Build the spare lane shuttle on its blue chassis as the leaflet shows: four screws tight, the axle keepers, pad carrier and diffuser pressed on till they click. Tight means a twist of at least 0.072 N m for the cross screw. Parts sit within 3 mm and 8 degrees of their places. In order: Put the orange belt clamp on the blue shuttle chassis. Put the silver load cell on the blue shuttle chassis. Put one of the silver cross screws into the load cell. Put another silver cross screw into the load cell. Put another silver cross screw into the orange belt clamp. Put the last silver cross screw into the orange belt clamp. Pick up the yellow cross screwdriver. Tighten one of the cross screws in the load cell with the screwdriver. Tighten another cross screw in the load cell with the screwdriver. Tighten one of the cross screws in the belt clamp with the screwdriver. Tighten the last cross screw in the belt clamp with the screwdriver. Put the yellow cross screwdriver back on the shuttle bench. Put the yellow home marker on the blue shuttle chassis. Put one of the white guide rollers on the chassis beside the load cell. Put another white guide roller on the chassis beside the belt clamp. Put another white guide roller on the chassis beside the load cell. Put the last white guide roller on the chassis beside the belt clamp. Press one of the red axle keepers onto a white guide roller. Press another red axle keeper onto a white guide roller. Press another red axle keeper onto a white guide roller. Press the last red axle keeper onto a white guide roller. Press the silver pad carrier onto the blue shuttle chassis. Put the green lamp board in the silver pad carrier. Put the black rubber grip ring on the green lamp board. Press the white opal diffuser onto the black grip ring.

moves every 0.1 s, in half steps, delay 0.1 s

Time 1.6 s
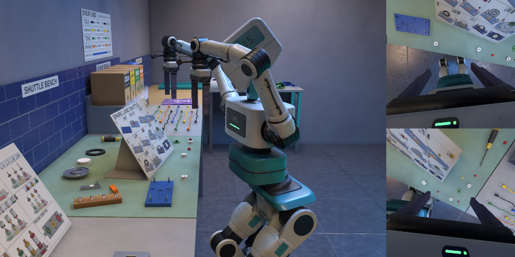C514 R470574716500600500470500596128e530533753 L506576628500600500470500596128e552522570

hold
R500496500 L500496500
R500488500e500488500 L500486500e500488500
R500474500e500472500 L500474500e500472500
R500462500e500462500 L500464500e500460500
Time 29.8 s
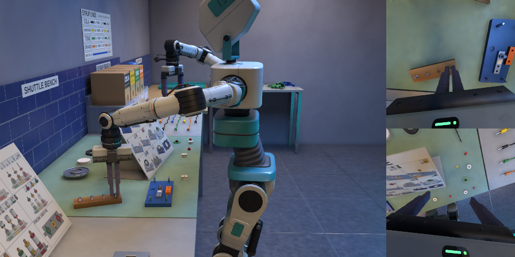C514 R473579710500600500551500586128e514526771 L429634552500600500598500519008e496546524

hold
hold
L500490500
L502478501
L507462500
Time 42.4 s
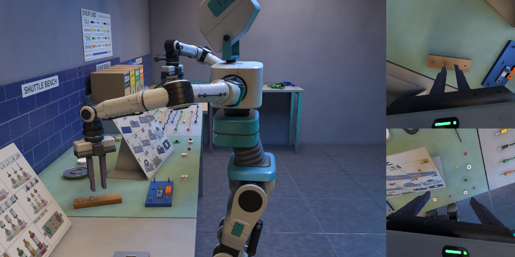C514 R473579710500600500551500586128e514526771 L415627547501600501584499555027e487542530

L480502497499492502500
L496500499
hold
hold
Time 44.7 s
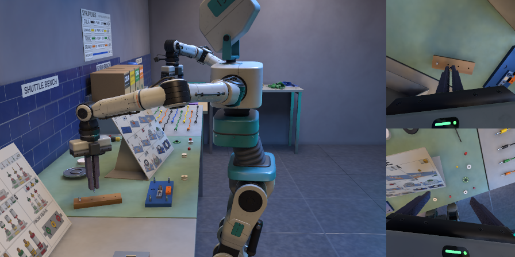C514 R473579710500600500551500586128e514526771 L415625547500600500584500555008e486542530

L595496520501548498500
L598500520501552498500
L597500521501554498500
L595500520500552497500
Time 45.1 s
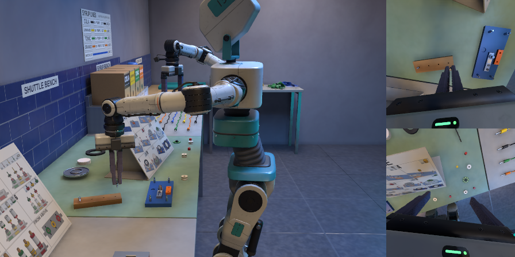C514 R473579710500600500551500586128e514526771 L435623551499600500597501523008e503546520

L597502518500552497500
L598502520500552497500
L598502520501552498500e574540491
L594506519501552498500e574544496
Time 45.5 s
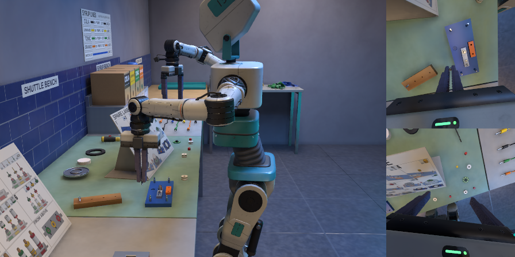C514 R473579710500600500551500586128e514526771 L456623556499600500599501484008e520553515

L587512518500546497500
L563524513500532497500
L535532507501516498500
L515522504501506498500
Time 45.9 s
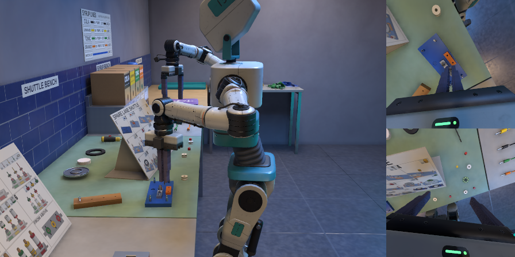C514 R474579710500600500551500586128e514526771 L474626559499600500588501453008e535560515

hold
hold
L500500500
L498502499
L498508499
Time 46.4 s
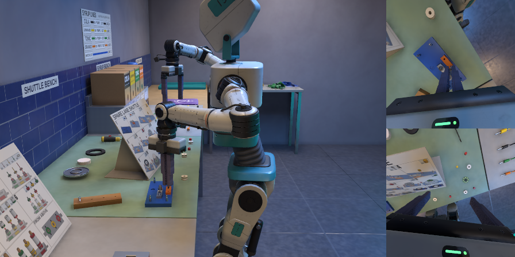C514 R473579710500600500551500586128e514526771 L476628560500600500587500450008e536561515

L498514499500498500500
L498514499
L500512500
L500512500
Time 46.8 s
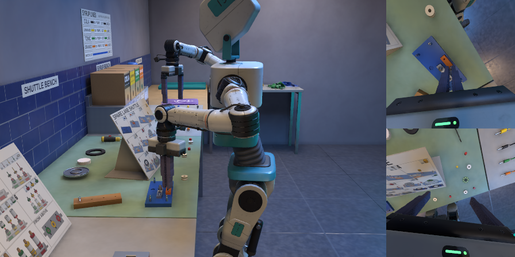C514 R473579710500600500551500586128e514526771 L475631559500600500587500451008e536560515

L500516500
L500522500
L501524498
L501522496
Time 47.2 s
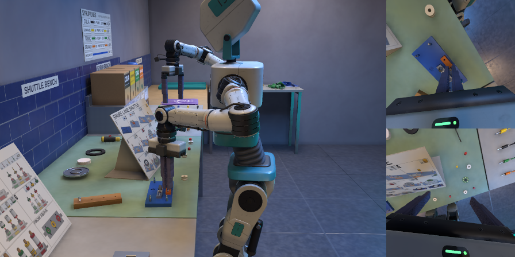C514 R474579710500600500551500586128e514526771 L475632560500600500587500451008e535560515

hold
hold
hold
L498500499500500500510
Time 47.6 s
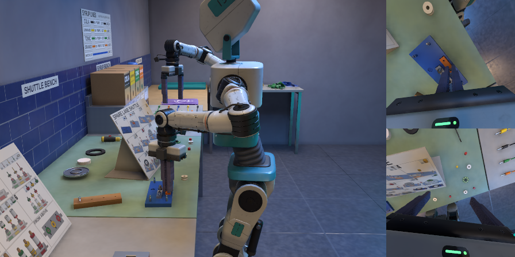C514 R474579710500600500551500586128e514526771 L475635560500600500587500451008e535560515

hold
L500500500
hold
hold
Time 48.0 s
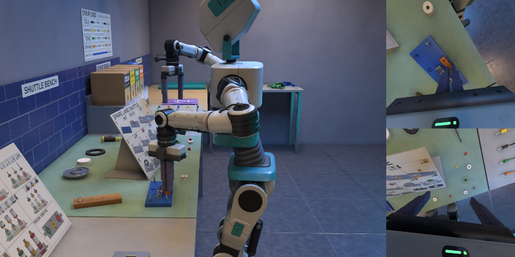C514 R473579710500600500551500586128e514526771 L475635559500600500587500451008e535560515

hold
hold
L500488500
L497470500
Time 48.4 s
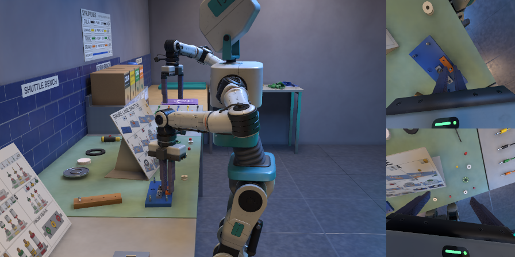C514 R473579710500600500551500586128e514526771 L475634559500600500587500451018e535560515

L487464497500502500500
L472468494500504500500
L446480489498512499500
L422492483498520499509
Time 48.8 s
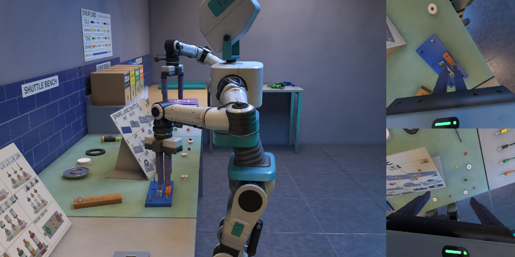C514 R474579710500600500551500586128e514526771 L471627558500600500586500449018e533559514

L407498480500526500500
L403500479502528501500
L400500479500526500500
L400500479499526502500
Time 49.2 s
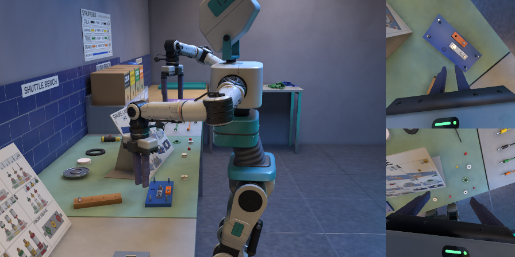C514 R473579709500600500551500586128e514526771 L451627554501600501574500433027e517552516

L400500479500528503500
L401500478500528503500e423472535
L400500476499526502500
L400498476499526502500
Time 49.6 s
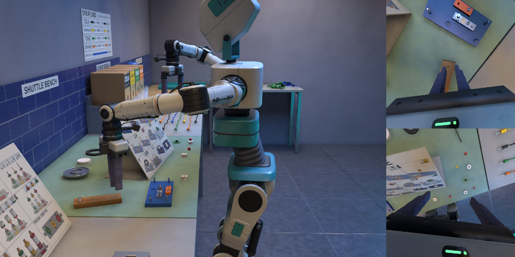C514 R473579709500600500551500586128e514526771 L429627549501600500559500419027e499545522

L403500479500526503500
L406500478500526503500
L417502480499522502500
L437502484499518502500
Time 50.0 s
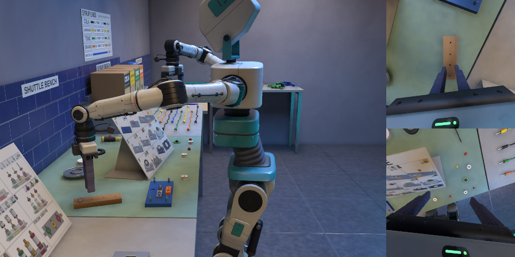C514 R473579709500600500551500586128e514526771 L408627545501600501542500409027e482543534

L462500491499510502500
L486500495499504502500
hold
hold
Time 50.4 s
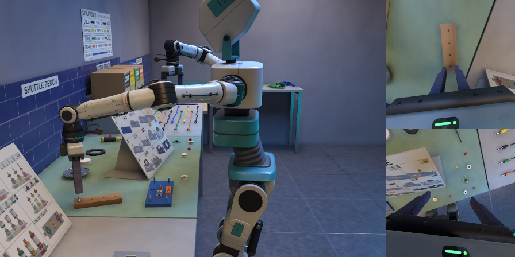C514 R473579710500600500551500586128e514526771 L401627543501600501536500407027e474545542

L498514499
L498526499499500502500
L500532500
L500528500500500500473
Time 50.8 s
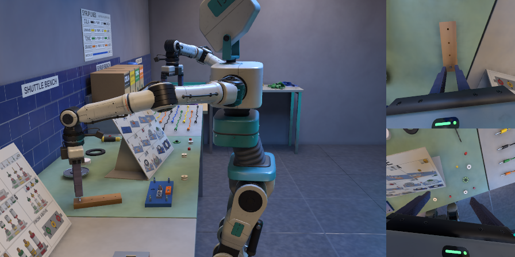C514 R473579710500600500551500586128e514526771 L401630543500600500536500407027e474546542

L500518500
L500510500
L500504500
hold
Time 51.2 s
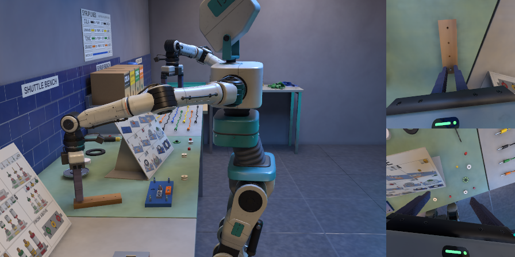C514 R473579710500600500551500586128e514526771 L401634543500600500536500407010e474548542

hold
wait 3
L500490500
L500478500
L500464500
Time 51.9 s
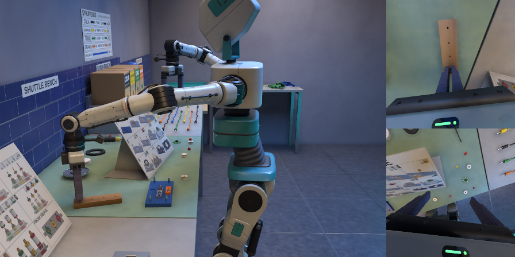C514 R473579710500600500551500586128e514526771 L401633543500600500536500407008e474548542

L506454502
L520444513e520466480
L537440524
L560458533
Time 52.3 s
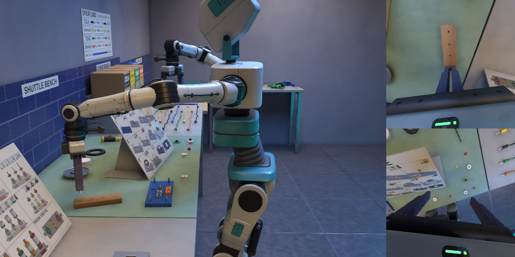C514 R473579710500600500551500586128e514526771 L402624544500600500536500407008e477543539

L576482543
L582496548
L584498549
L584500549
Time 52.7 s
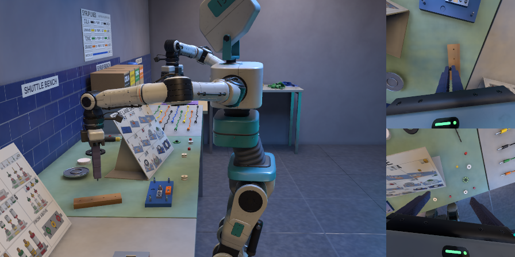C514 R473579709500600500551500586128e514526771 L417618553499600500536500407008e488540529

L581502549
L579502548
L576500545
L563500536
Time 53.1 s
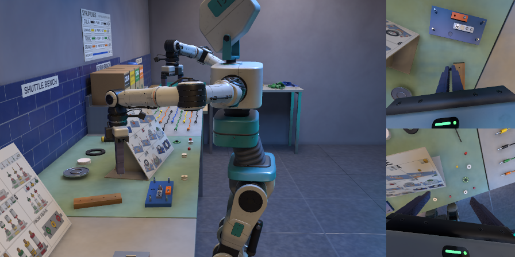C514 R473579710500600500551500586128e514526771 L435618564499600500536500407008e498543523

L548502526
L525502514
hold
hold
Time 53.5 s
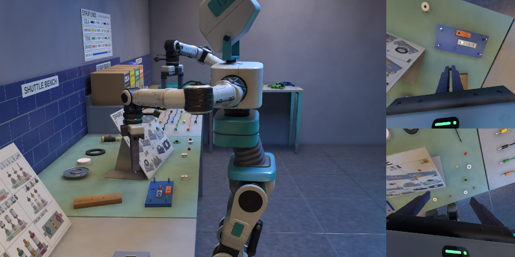C514 R473579710500600500551500586128e514526771 L446618570500600500536500407008e502544521

L500500500
B500500501
B500500506
B500500517
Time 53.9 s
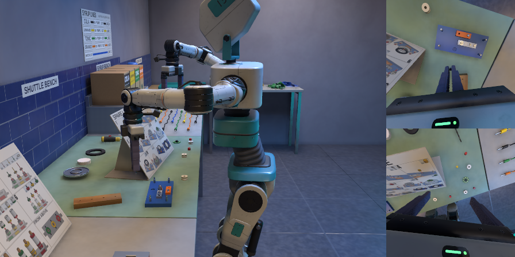C514 R473579709500600500551500586128e514526771 L446618570500600500536500407008e502544521

B500500529
R500500497 B500500540
L501500498 B500500550
L501500498500498500500 B500500559
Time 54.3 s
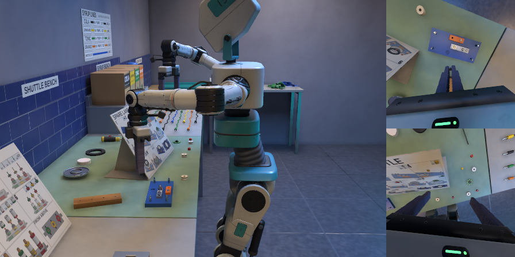C514 R469579703500600500544500590128e504526767 L452618561500600500543500410008e513544517

L501500498 B500500566
R498500499 B500500571
B500500575
B500500577
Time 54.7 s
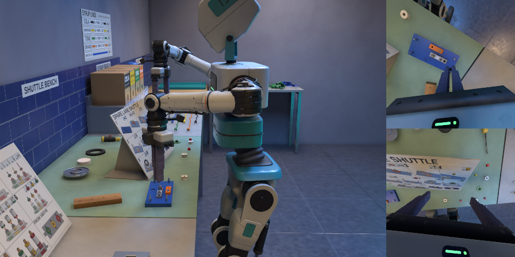C514 R460579684500600500525500597128e481526755 L472618542500600500561500421008e540545511

B500500576
B500500573
B500500569
B500500563
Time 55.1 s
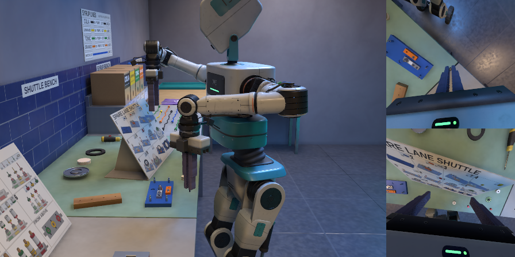C514 R454579661500600500502500600128e459526734 L499618525500600500578500437008e572545511

B500500555
B500500546
B500500536
R500500503 B500500524
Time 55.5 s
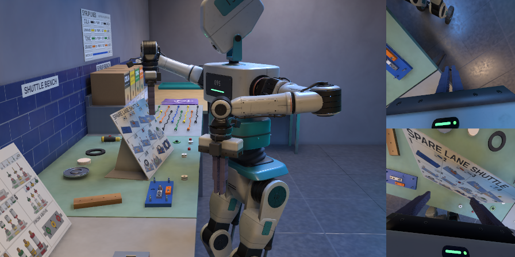C514 R454579643500600500485500599128e446526716 L521618517500600500587500451008e596545515

L497500500 B500500512
hold
hold
hold
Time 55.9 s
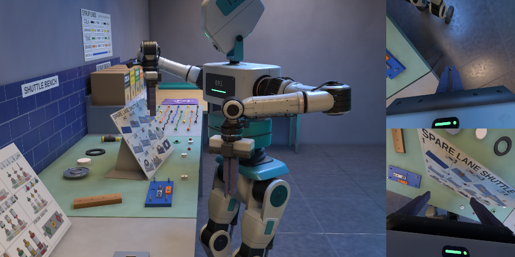C514 R454579638500600500480500598128e443526711 L527618516500600500589500455008e602544517

L500500500500502500500
hold
hold
R492490511500532500460 L485502516
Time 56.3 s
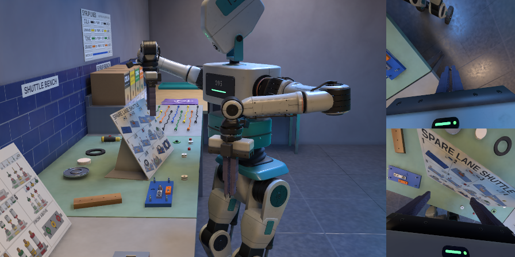C514 R454579639500600500481500598128e443526711 L527618516500600500589500454008e601544517

R483478519500562500460 L466504535
R479474524500572500460 L450504552500498500500
R478474526500574500500 L439506564
R479474524500574500460e515484524 L432508569500498500500
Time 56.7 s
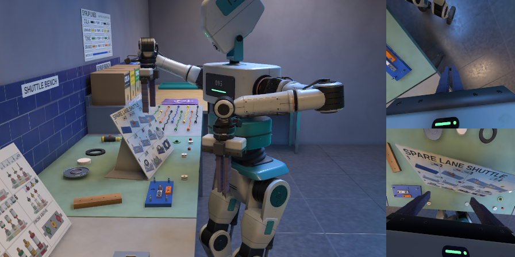C514 R451575642500600500518500598125e444525715 L520618523500600500589500455008e594542515

R479474524500574500460e516482522 L431508571e408474495
R478476526500574500460e513488520 L431506571502498501500e409476501
R478478526500576500472e513490520 L431506571e408482508
R478478526500576500500 L430508572502498501500
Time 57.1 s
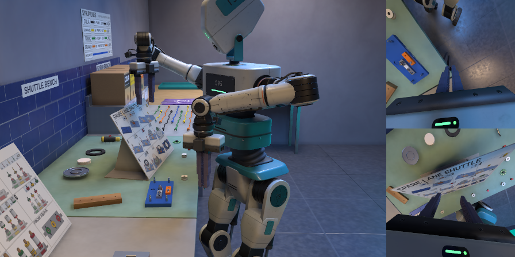C514 R446569647500600500568500574052e447522720 L505620538501600500590499456008e574537514

R477480527500574500500 L430508572
R475484529501574498500 L430506572500498503500
R473488529501574498500 L431508571
R473490529502574501500e511496521 L433512567500498500500
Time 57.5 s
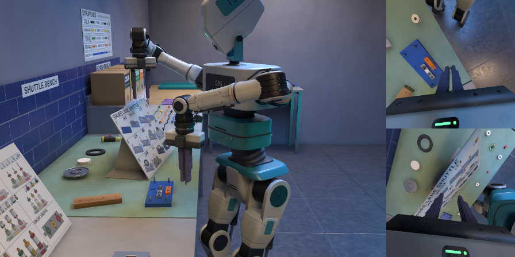C514 R441565653501600500597500525045e450521725 L490622554501600500591499458008e553535519

R473494529502574501500e513496523 L437516563500498500500
R473496529500574500500e511500521 L455526546
R473498529500574500500 L475534526
R473498529502574501500 L490524510
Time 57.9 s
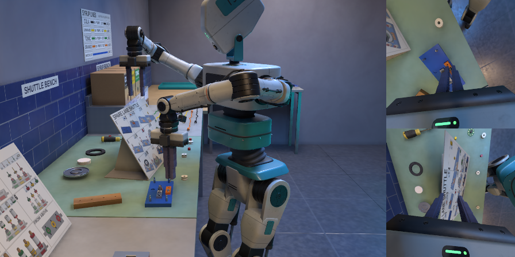C514 R435564660501600500595499469045e452521729 L477626567501600500591499459008e536537527

R471500531502574501500
R471500531502574501500
R473500529500576500500
R473500529500576500500e511500516
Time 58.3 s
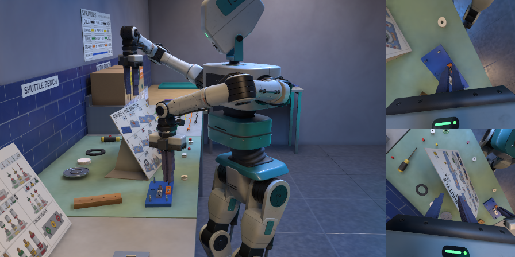C514 R429563667500600500563500423045e453522733 L476629568500600500591500459008e534538527

R470502533502570501500
R461510548502550501500
R453522565500528500500
R456542574
